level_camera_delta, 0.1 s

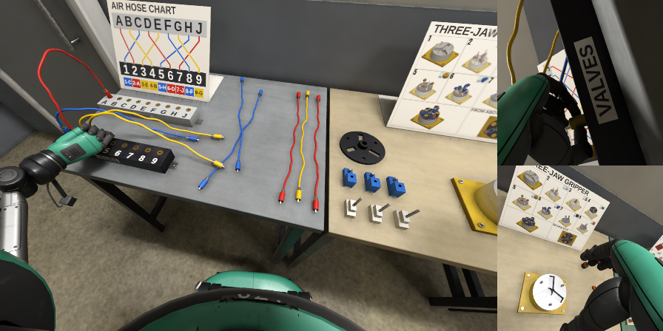R 519 50 127, 0 100 1, 58 -1 82, 96, tips 15 -12 123, 21 106 124, 4 106 125, -13 107 122, -28 104 102. L -464 418 413, -27 32 91, -93 14 -33, 3, tips 17 -34 105, 18 -60 107, 6 -44 67, -10 -42 59, -22 -40 54. Base. Head 5 48. Camera 473, -1 82 57, 100 1 0

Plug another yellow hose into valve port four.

R500500500 L500501500500500500512t501508503i499491501m500500507r500501503l500501506 B500500500 E500500
